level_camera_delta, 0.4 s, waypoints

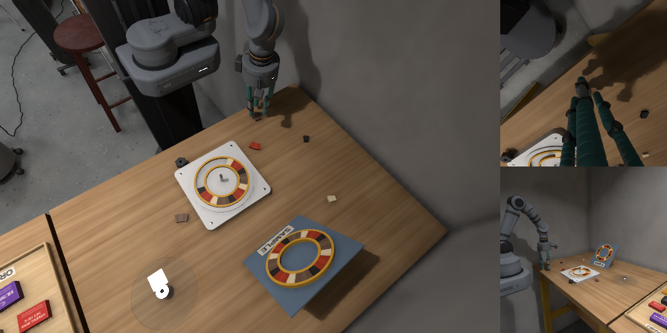R 38 648 553, 0 100 0, 78 0 63, 36. Base. Camera 681, 2 89 46, 100 -2 0

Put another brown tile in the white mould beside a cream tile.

R499515501500501500500 B500500500
